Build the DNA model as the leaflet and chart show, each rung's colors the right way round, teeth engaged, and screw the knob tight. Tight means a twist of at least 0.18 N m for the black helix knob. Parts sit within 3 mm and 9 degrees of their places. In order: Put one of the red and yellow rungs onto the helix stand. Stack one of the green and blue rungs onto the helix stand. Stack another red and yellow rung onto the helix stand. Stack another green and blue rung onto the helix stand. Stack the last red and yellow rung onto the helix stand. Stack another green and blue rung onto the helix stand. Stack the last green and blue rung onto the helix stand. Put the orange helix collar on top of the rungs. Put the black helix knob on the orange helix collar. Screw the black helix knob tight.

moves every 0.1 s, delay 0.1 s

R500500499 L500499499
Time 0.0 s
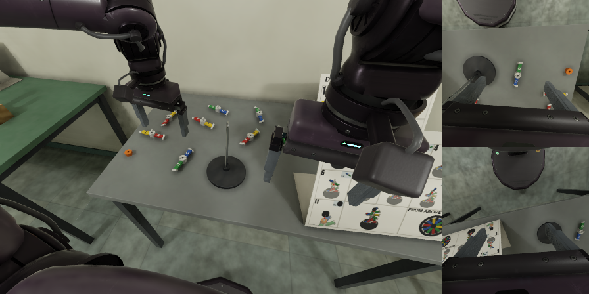C547 R534559284500600500405500531110e591487229 L463579340500600500405500531110e410498286 E518547

E490499
E465496
R501499498 E432492
E403488
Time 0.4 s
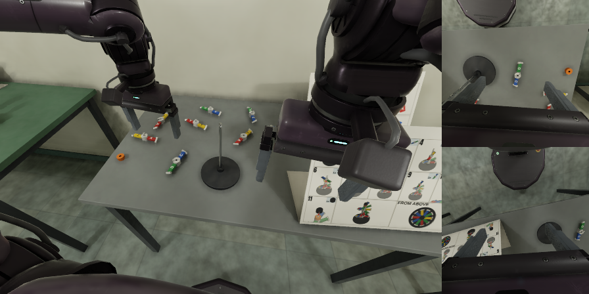C546 R529559286500600500403501523110e590487236 L454579336500600500403500523110e406498278 E514546

E388486
E391487
E413490
E447494
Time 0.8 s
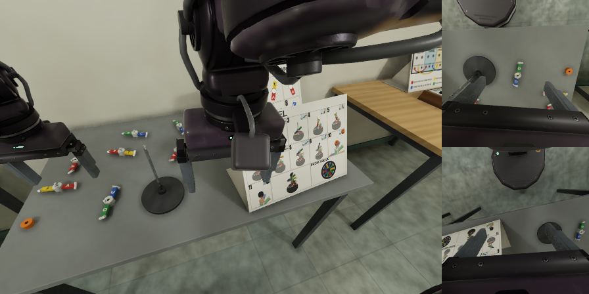C543 R501560292501600500403500478110e578488274 L412580304500600500403500477110e394500230 E488543

hold
hold
hold
hold
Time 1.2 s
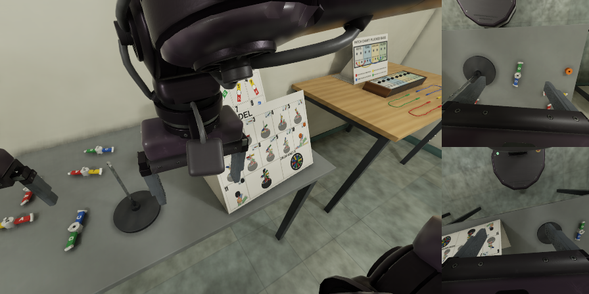C542 R493561291501600500406500465110e571488284 L403580291500600500406500465110e395500216 E480542

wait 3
R500500499500500501500
R498499499499500502500
R496498498497500503500
R493496497495500504500
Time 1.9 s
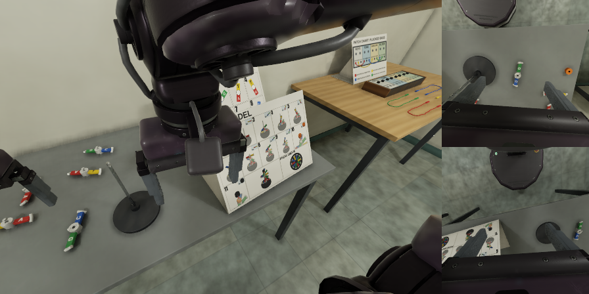C542 R492561291499600499406498465110e572489285 L403580291500600500406500465110e395500216 E480542

R490495497494500506500
R487493497492501508500
R485491497490502509500
R484489498489502511500e507518523
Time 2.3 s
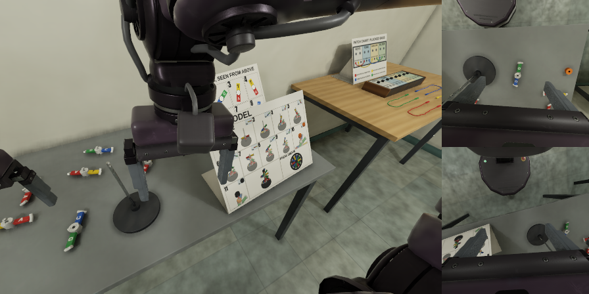C542 R486558290489599488407486467110e573492289 L403580291500600500406500465110e395500216 E480542

R483486500488502512500e509522525
R483483503487503513500e510524523
R483480506486505514500e512526523
R485478510484506515500 L502499499
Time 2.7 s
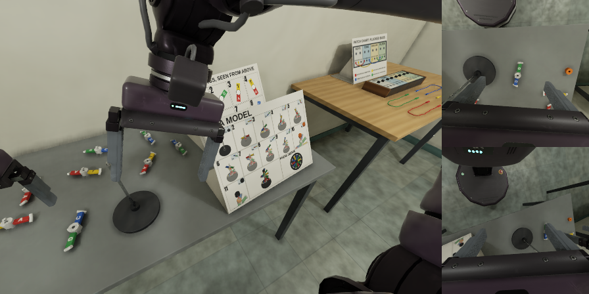C542 R478551291471591471410463476110e577500299 L403580291500600500406500465110e395500216 E480542

R487476516483508516500
R490474524482509516500
R494474531481511516500
R499475539481512516500e518541515
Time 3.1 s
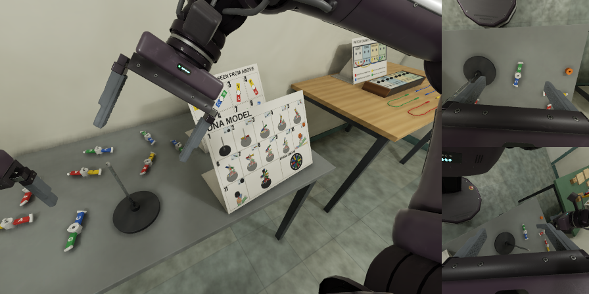C542 R472541300447571454420440499110e583514307 L403581291500600500406500465110e395500216 E480542

R506477547481514516500
R513481554480516516500
R520485560481517515500
R528491565481519514500
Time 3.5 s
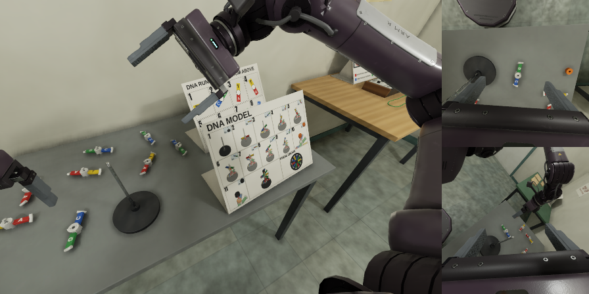C542 R476532322422541452440428536110e592531311 L403580291500600500406500465110e395500215 E480542

R537498568481520513500
R546505570482521512500
R554511570484522511500e522530484
R562516566485523509500e521527481
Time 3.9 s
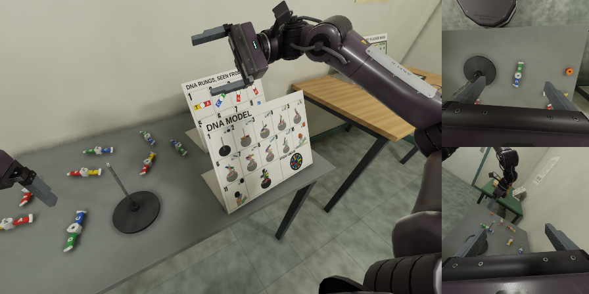C542 R493532353405514472470434569110e603546306 L403580291500600500406500465110e394500215 E480542

R569520561486523508500
R574523555487523506500
R578524547488523504500
R580523540490522503500
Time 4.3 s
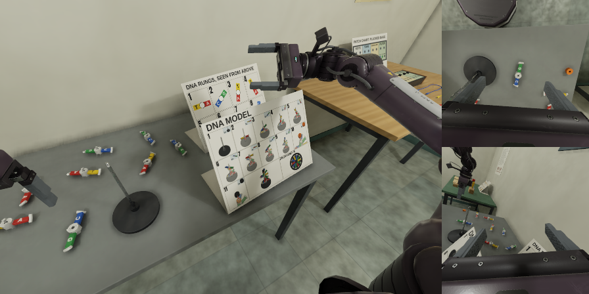C542 R524542379400501505504450586110e612555296 L403580291500600500406500465110e394500215 E480542

R581521532492521501500
R580518524493521500500
R578513517494520499500
R573508511495518497500
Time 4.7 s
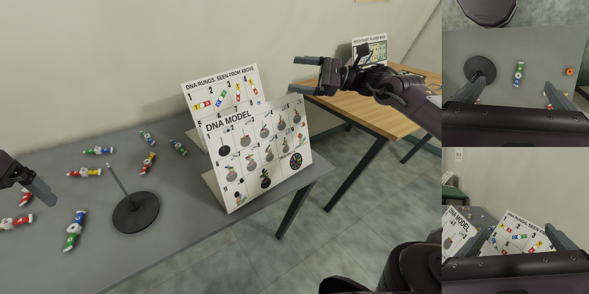C542 R560551393407502536533461586110e620554284 L403580291500600500406500465110e394500215 E480542

R568503506496516496500e506487483 Le500500503
R561499503497514496500e504483485
R559496501498514495500e503481486
R551491498499512495500e502483488
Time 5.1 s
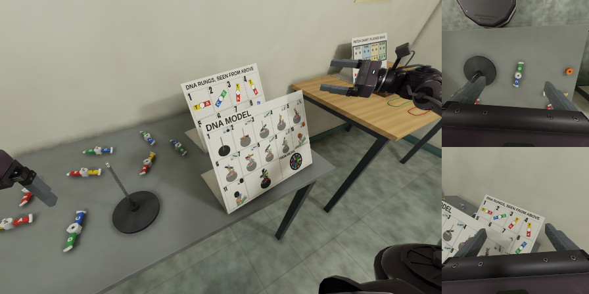C542 R589552397418510557550463578110e623549276 L403580291500600500406500465110e394500216 E480542

R541489496499510495500e501485491
R535488496500509495500e500484493
R528489496500507496500e499486496
R523488497500506496500e498487497
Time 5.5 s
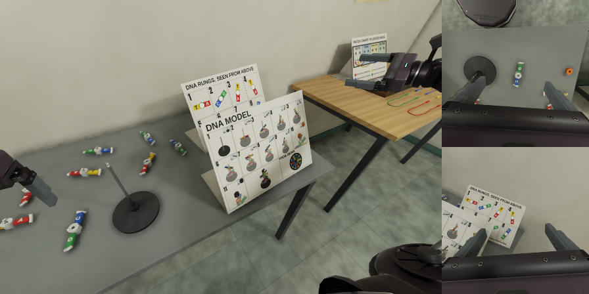C542 R607548396428516568558460571110e623541271 L402580291500600500406500465110e394500216 E480542

R518489497500505496500e498489498
R514490497500504497500e499492500
R509492497500502498500e498494500
R505494497500501499500
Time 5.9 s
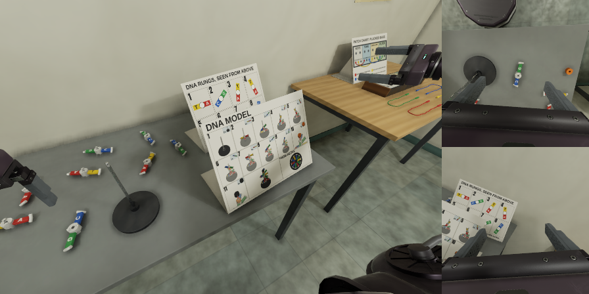C542 R615544396434519572561457567110e623536269 L402580291500600500406500465110e394500216 E480542

R502497498500501499500
hold
hold
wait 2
R499498497
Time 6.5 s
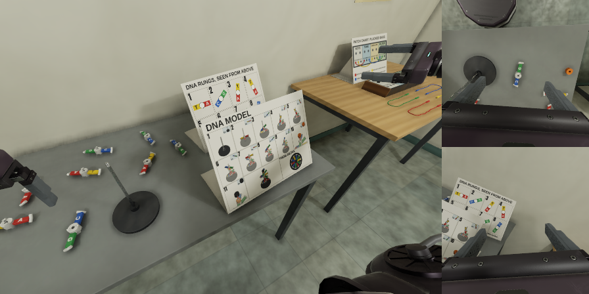C542 R616543395435520573561456566110e622535269 L402580291500600500406500465110e394500216 E480542

R498498496
hold
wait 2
E504500
E522502
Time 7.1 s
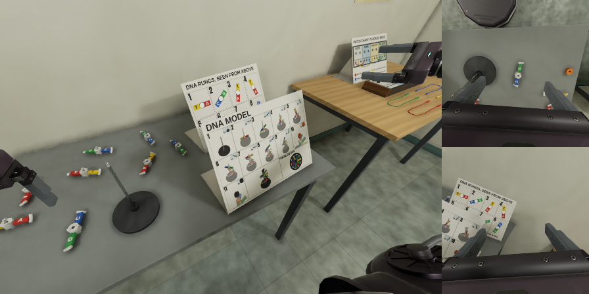C542 R616543395435520573561456566110e622534269 L402580291500600500406500465110e394500216 E480542

E553506
E586509
E612512
E624513
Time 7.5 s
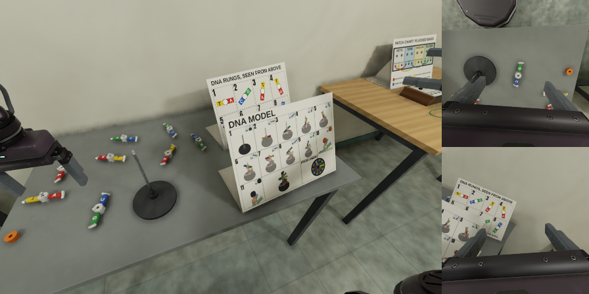C543 R644542372449520584572456554110e628534246 L416580308500600500402500482110e393500236 E491543

E618513
E597511
E563507
hold
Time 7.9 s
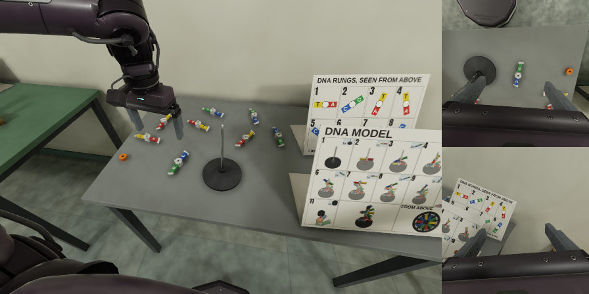C546 R696541284496520598589456512110e620533183 L465579340500600500405500533110e411498288 E520546

hold
hold
hold
hold
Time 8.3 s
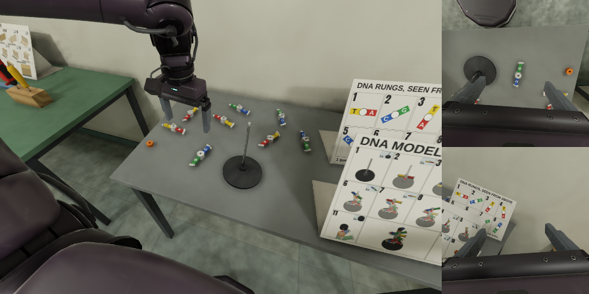C547 R701541262507520598590456502110e614533170 L478579344500600500410500543110e418498298 E526547

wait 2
B505500500
B516500500
B529500500
R501502504500500500500 B538500500
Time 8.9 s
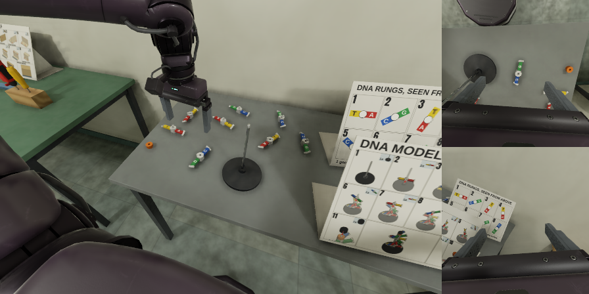C547 R701540263507520598590456502110e615533170 L478578345500600500410500543110e418498298 E526547

B544500500
B544500500
B540500500
R496496496 B531500500
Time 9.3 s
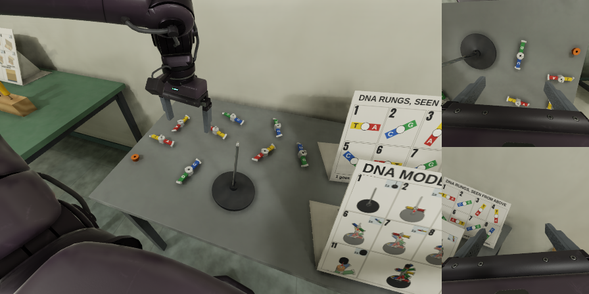C547 R701541262507520598590457502110e613533167 L478579344500600499410500543110e417498295 E526547

B520500500
hold
hold
R497498497
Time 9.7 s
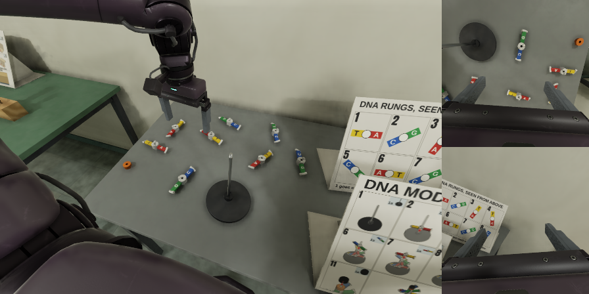C547 R700541262507520598590456502110e614533168 L478579343500600500410500543110e417498296 E526547

hold
hold
hold
hold
